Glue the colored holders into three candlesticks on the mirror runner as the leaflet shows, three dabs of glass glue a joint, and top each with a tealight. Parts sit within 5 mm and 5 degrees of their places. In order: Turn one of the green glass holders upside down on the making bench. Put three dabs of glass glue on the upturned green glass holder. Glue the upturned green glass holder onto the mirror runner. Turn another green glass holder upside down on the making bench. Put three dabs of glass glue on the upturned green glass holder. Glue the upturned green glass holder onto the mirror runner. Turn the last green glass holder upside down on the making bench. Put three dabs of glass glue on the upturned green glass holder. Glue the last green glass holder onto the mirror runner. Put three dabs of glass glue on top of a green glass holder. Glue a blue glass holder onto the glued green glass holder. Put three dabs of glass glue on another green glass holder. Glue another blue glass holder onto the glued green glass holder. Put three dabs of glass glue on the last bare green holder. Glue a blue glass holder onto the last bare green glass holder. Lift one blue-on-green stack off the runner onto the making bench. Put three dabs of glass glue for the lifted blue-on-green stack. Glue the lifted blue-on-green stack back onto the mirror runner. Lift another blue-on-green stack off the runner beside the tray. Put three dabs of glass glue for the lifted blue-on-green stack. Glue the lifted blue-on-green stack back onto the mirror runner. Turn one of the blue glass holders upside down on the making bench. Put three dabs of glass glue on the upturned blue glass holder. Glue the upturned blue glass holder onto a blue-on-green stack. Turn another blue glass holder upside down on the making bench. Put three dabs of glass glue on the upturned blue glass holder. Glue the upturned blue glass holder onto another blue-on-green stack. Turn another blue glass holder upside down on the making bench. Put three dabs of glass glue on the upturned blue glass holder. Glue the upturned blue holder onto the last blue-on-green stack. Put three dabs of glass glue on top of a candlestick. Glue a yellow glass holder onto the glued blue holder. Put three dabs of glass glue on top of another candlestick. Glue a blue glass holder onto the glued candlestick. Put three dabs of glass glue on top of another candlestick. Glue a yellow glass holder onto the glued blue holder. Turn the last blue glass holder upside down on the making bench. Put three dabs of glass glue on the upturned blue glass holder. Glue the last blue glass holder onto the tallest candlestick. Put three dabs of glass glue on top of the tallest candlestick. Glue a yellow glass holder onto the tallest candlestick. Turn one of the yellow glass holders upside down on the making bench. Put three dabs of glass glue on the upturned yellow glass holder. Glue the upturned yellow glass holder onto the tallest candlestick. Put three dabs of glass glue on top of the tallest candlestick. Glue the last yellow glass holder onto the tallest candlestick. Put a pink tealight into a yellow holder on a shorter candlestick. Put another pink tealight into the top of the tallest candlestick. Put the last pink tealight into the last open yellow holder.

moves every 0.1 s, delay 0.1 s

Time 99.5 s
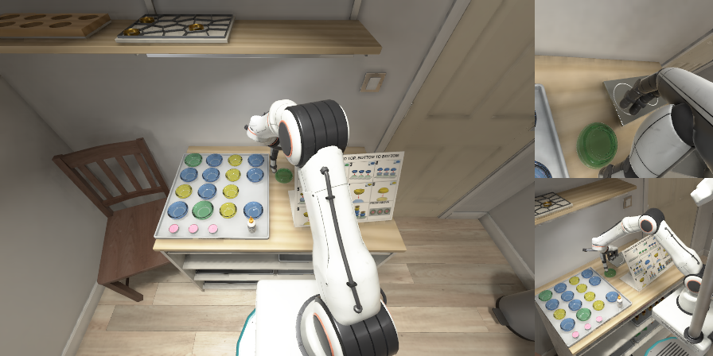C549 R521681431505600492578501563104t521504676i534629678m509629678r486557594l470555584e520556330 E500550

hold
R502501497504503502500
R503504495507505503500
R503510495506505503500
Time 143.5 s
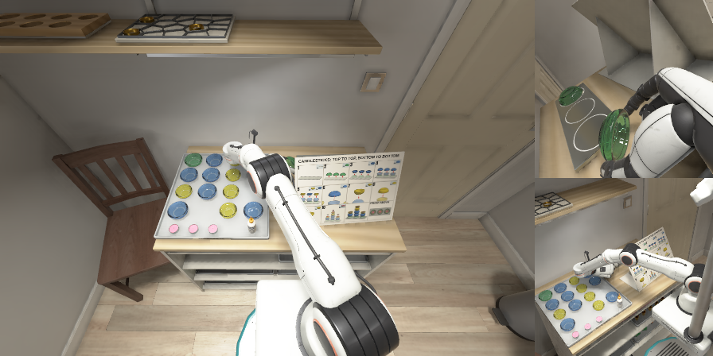C549 R529691437564554554564500423059t521512677i521620678m509564589r486561580l469559572e502605347 E500550

R497501495
R497501495
R497500495
R497500495
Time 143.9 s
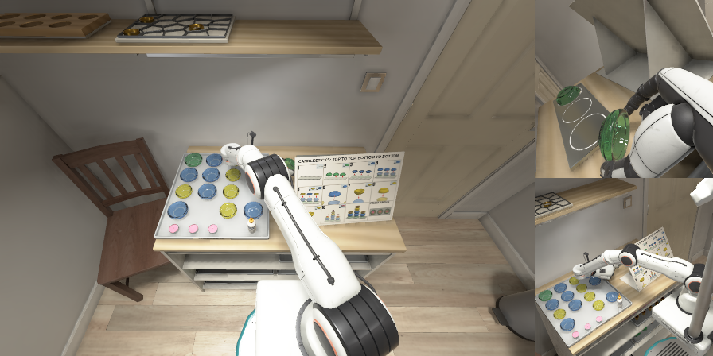C549 R527692435564554554564500423059t521512677i521620678m509564589r486561580l469559572e501605346 E500550

R497500495
R496500495499500500500
R496501496
R496501496499500501500
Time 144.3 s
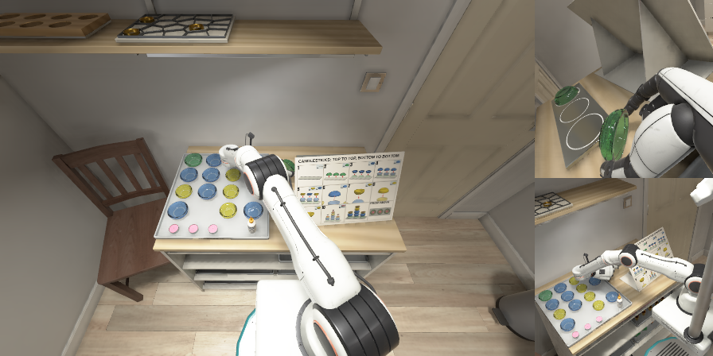C549 R525692434564555554564499423059t521512677i522620678m509564589r486561580l469559572e500604346 E500550

R497501496499500502500
R497501496499500503500
R497501496498500504500
R498500496497500504500
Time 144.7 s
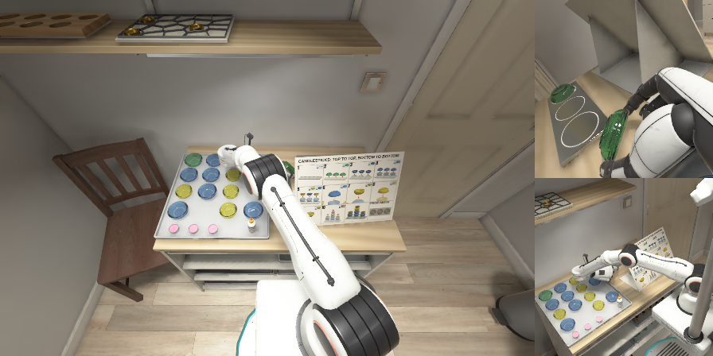C549 R523693432563557553564500423058t522512677i522620678m509564589r486561580l469559572e499604346 E500550

R498500497496500504500
R498500498497500504500
R499500498498501503500
hold
